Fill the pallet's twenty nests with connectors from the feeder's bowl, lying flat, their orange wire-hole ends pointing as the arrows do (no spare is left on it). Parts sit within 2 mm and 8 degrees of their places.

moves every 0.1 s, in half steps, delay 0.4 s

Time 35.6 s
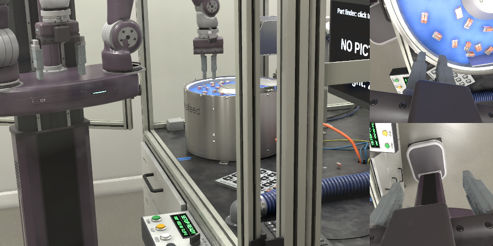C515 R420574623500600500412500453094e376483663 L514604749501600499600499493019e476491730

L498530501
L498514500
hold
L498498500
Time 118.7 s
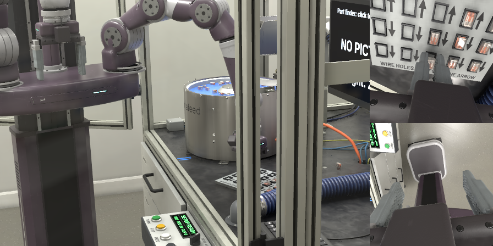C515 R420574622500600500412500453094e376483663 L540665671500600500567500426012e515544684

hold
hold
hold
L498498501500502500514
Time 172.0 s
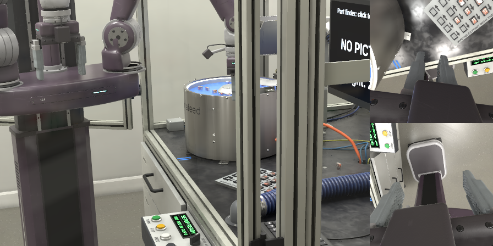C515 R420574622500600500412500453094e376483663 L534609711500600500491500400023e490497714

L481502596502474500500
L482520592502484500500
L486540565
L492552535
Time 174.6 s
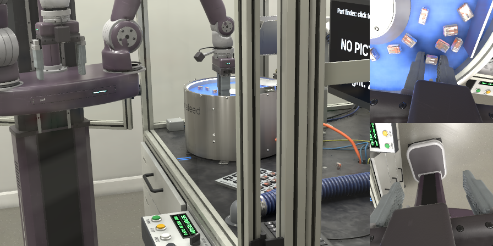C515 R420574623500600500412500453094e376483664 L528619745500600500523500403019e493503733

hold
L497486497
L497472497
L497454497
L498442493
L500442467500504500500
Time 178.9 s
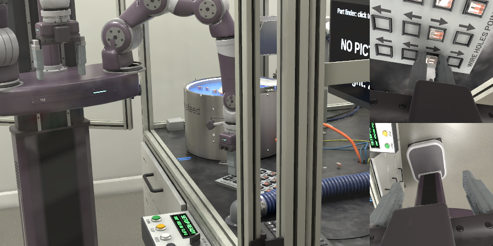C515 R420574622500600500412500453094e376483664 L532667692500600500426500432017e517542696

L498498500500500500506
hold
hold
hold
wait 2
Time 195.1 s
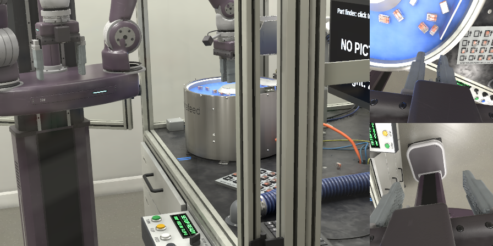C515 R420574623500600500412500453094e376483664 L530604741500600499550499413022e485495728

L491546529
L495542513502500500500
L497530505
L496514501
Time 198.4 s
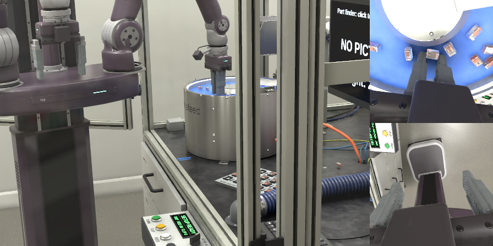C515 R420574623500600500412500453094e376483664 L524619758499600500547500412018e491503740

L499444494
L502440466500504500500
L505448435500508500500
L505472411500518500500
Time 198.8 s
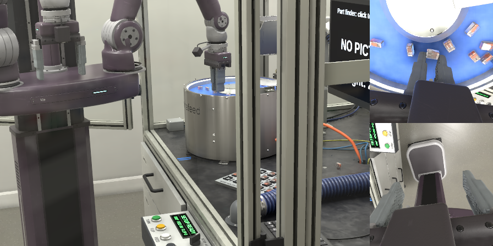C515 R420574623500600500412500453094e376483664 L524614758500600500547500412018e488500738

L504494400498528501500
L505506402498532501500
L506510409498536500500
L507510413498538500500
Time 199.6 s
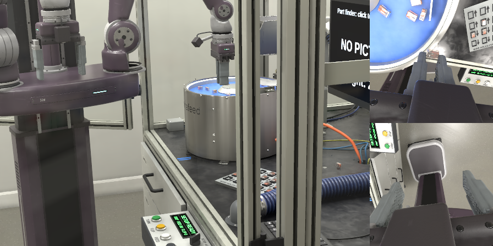C515 R420574623500600500412500453094e376483664 L527606726500600501516501401018e484494721

L503536420498538500500
L506542425498538500500
L505550429498536500500
L503558435498538500500
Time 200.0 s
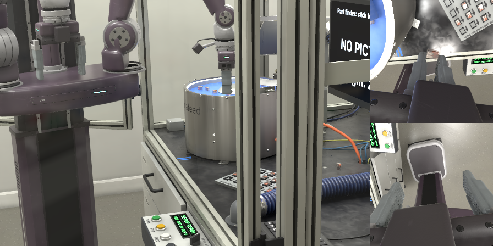C515 R420574622500600500412500453094e376483664 L528610709500600501488501401018e488496713

L501564443498538500500
L500570451498538500500
L498576458498538500500
L500582465498536500500
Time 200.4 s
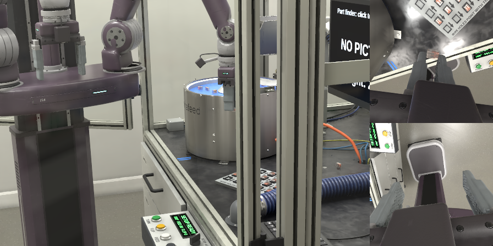C515 R420574622500600500412500453094e376483664 L529623692500600501458501409018e495504703

L499588471499534498500
L499594477499528498500
L499594485499520498500
L499582494
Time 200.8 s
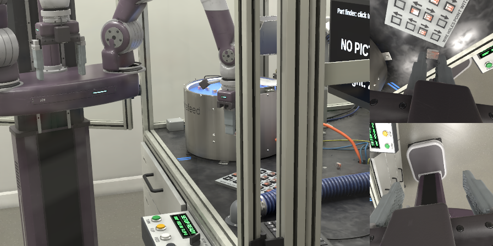C515 R420574622500600500412500453094e376483664 L530637684499600501438500422018e504516694

L499566498
L498548500
L498532501
L496516501
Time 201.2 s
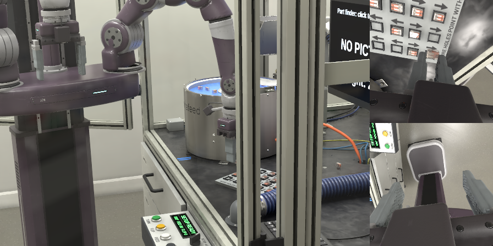C515 R420574622500600500412500453094e376483664 L530657680500600501427500432018e511533689

hold
L498498501
hold
hold
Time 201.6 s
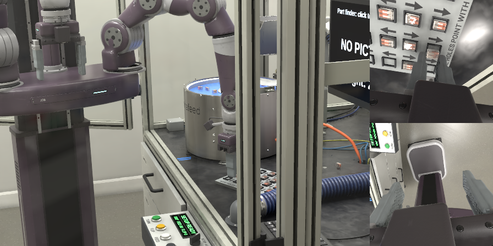C515 R420574622500600500412500453094e376483664 L530665680500600500427500432018e513540688

hold
hold
L500498502
hold
L498498501
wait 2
L498500501500502500500
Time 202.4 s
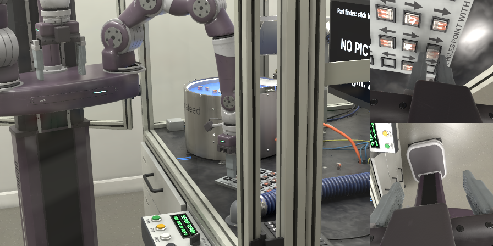C515 R420574622500600500412500453094e376483664 L530665680500600500427500432018e513540688

L496504499
L497506497
L497506497
L498504500
L498504501500502500500
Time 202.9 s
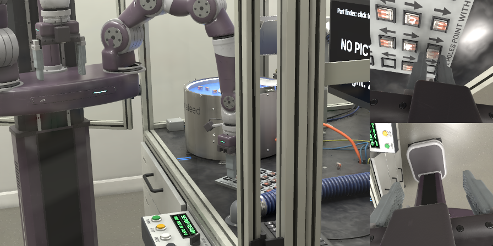C515 R420574622500600500412500453094e376483664 L530666680500600500426500432018e513541688

hold
hold
hold
L498498501500500500514
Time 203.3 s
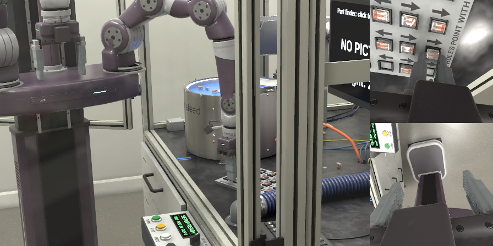C515 R420574622500600500412500453094e376483664 L530667680500600500426500433018e514542687

L498498501500500500506
hold
hold
hold
hold
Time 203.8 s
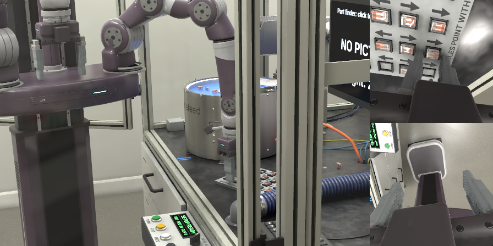C515 R420574622500600500412500453094e376483664 L530667680500600501426500433023e514542687

L498486501
L498472501
L498456501
L498444501500498500500
L499428504500490500500
L498420508500482500495
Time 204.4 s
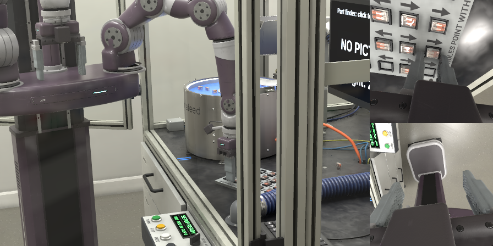C515 R420574622500600500412500453094e376483664 L530665680500600501426500433024e513540688

L497422512500476500500
L499430514500470500500
L498440516500466502500
L498448516500464502500
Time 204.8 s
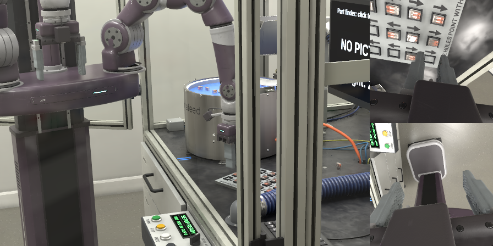C515 R420574622500600500412500453094e376483664 L530652681500600500429500429024e509527690

L498452516500464500500
L497452520502464500500
L497452522502464500500
L498454524500464500500
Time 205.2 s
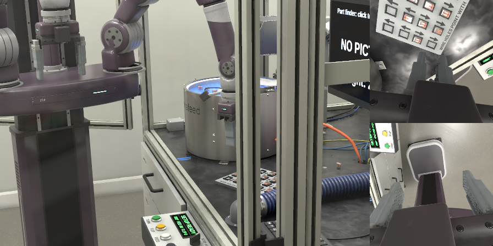C515 R420574622500600500412500453094e376484664 L530638684500600500447500415019e504516695

L500456527500466502500
L501458529500466502500
L501460531500464500500
L498462534502464500500
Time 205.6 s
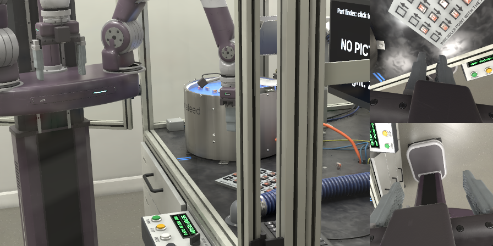C515 R420574622500600500412500453094e376483664 L530628688500600500472500404019e499508700

L497466536502466500500
L499468537500466500500
L499470539500464500500
L500472541502464500500
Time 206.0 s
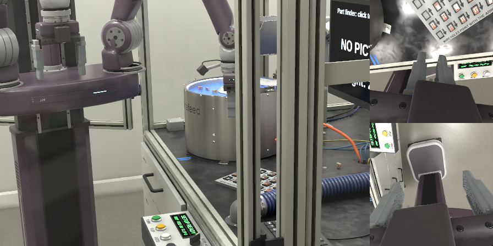C515 R420574622500600500412500453094e376483664 L530619694500600500498500400019e494502705

L502476544502466500500
L502480544500466500500
L499480545500464500500
L499480547502464500500
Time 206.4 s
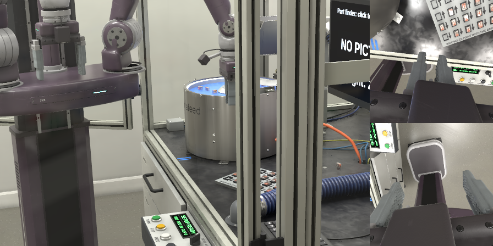C515 R420574622500600500412500453094e376484664 L530613702500600500525500403019e490498710

L499484547502466500500
L499486547502466500500
L499488547500466500500
L499490547500464500500
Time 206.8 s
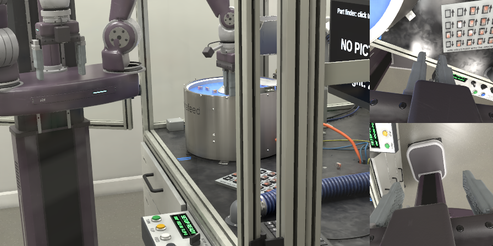C515 R420574622500600500412500453094e376483664 L531609712500600499550499413019e488496715

L498492549502464500500
L498492549502466500500
L498492549502466500500
L498492553502464499500
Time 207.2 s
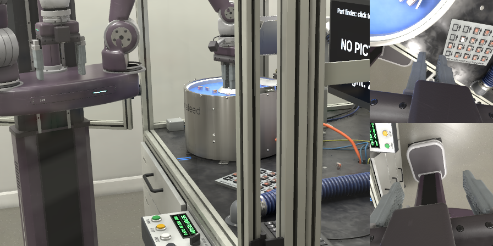C515 R420574622500600500412500453094e376483664 L531606722500600499571499429019e487495720

L500494562502466499500
L500496568500468500500
L503506575500476500500
L502520577502484500500
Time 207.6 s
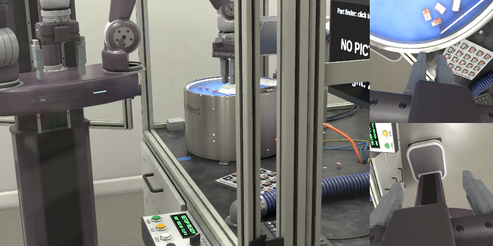C515 R420574623500600500412500453094e376483664 L532605733500600500587500450019e486495725

L501538556
L497548528
L496542507
L498528500
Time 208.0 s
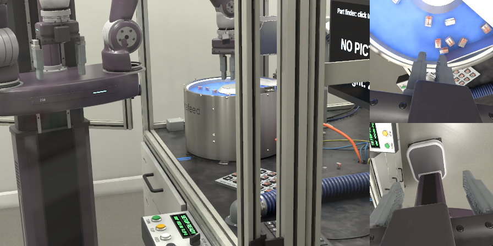C515 R420574623500600500412500453094e376483664 L532606751500600499596500471019e489498733

L499512498
hold
hold
hold
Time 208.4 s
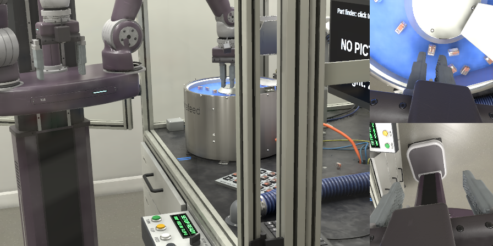C515 R420574623500600500412500453094e376483664 L532614754499600500596501472019e493503737

L498502500
L498506501
L498510501
L498510501
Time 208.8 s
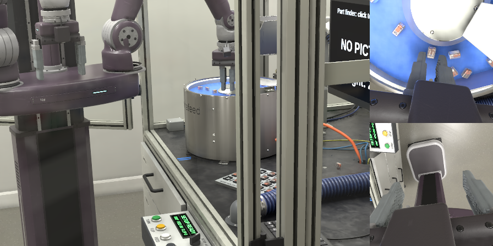C515 R420574623500600500412500453094e376483664 L532616754500600500596500472019e493503737

L498508500
L498506500
L498506500
hold
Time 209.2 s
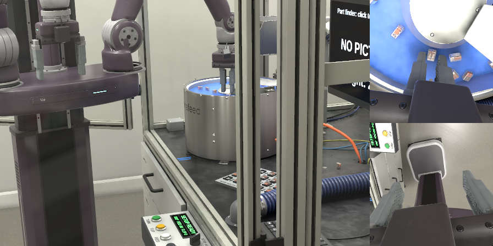C515 R420574623500600500412500453094e376483664 L532618755499600500596501471019e495504737

L498500500
L498498500500500500491
hold
hold
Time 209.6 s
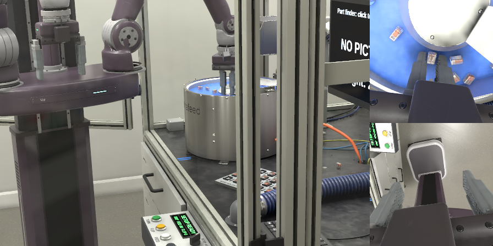C515 R420574623500600500412500453094e376483664 L532619755500600500596500471019e495505738

hold
L498498500500500498497
hold
L498490500
L498480500
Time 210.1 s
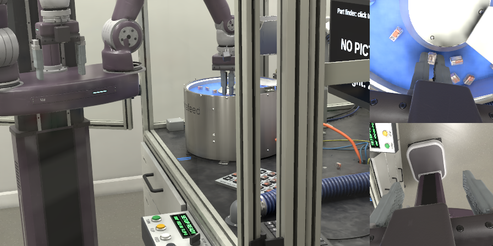C515 R420574623500600500412500453094e376483664 L532619755499600500596501471012e495505738

L496464499
L497448497
L499442477500502502500
L503446453
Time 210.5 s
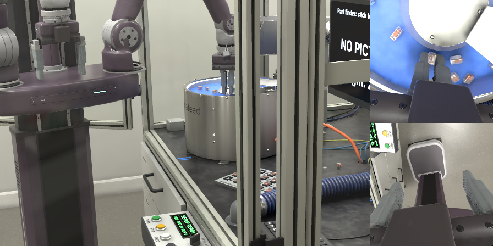C515 R420574623500600500412500453094e376483664 L532617755500600500596500471012e494504737

L507464430500506500500
L509488410500512500500
L512504400498516501500
L512512400498518501500
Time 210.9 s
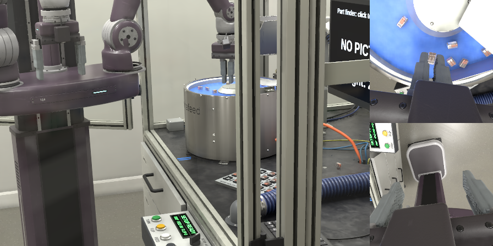C515 R420574623500600500412500453094e376483664 L532605748500600501595500470012e488498732

L507518401498520500500
L507524403498522500500
L507534409498522500500
L506548417498520500500
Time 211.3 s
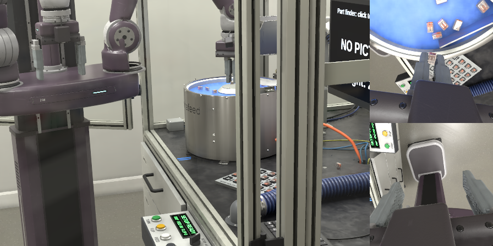C515 R420574623500600500412500453094e376483664 L535607727499600501591501459012e489497723

L505566429498520500500
L504578441498520500500
L503584455497522497500
L502588466497522497500
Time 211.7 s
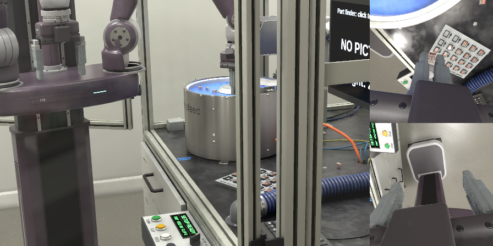C515 R420574622500600500412500453094e376483664 L537614711499600501585501447012e495501713

L498592475498520500500
L496594481499518498500
L495596486499514498500
L496592491499508498500
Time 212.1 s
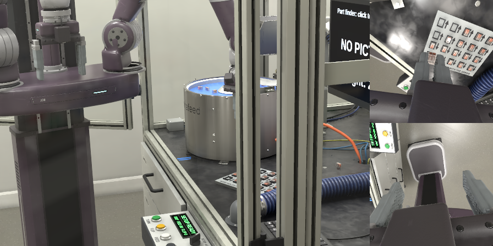C515 R420574622500600500412500453094e376483664 L538632700499600500575501434012e505513706

L495580497500504498500
L496564499
L498546500
L498532500
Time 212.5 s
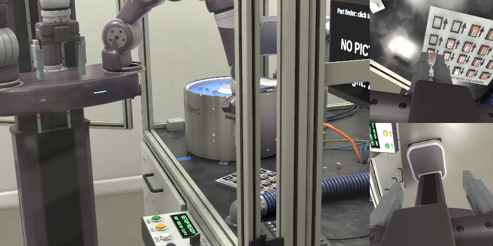C515 R420574622500600500412500453094e376483664 L538654697499600500568501427012e514529702

L498518501
hold
hold
hold
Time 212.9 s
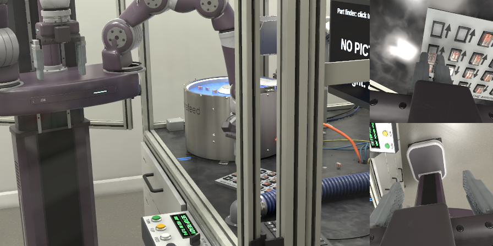C515 R420574622500600500412500453094e376483664 L538663697500600501568501427012e518539701

L498500500
L500504500
L500508500
L500508498
L500506498
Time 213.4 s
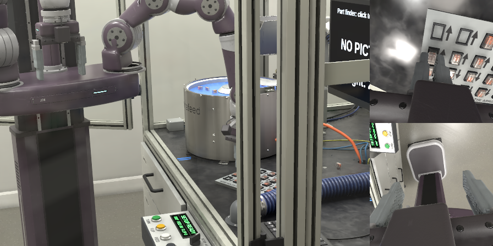C515 R420574622500600500412500453094e376483664 L538665697500600500568500427012e518540701

L498504500
L498504500
hold
hold
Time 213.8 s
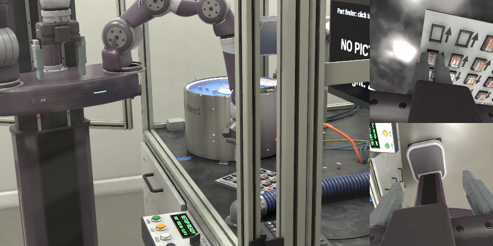C515 R420574622500600500412500453094e376483664 L538666697500600500568500427012e518542701

hold
hold
L500498500498500500506
hold
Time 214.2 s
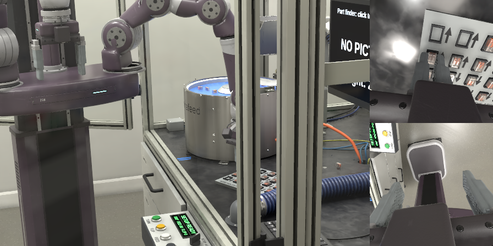C515 R420574622500600500412500453094e376484664 L538667697500600500568500427012e519543701

hold
hold
hold
hold
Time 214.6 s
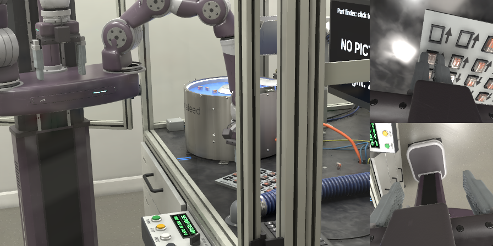C515 R420574622500600500412500453094e376483664 L538667697500600500568500427012e519543701

hold
L496498501
hold
hold
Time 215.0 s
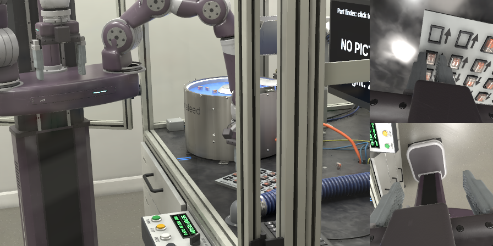C515 R420574622500600500412500453094e376483664 L539667696500600500568500427018e519543701

hold
L498488501
L496474501
L496458501
L498444500500502500500
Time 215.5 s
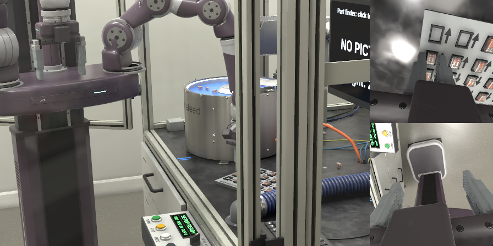C515 R420574622500600500412500453094e376483664 L538667696500600500568500427018e519543701

L498426501500506500500
L497412503502512500504
L496404509502520500500
L495402513500530502500
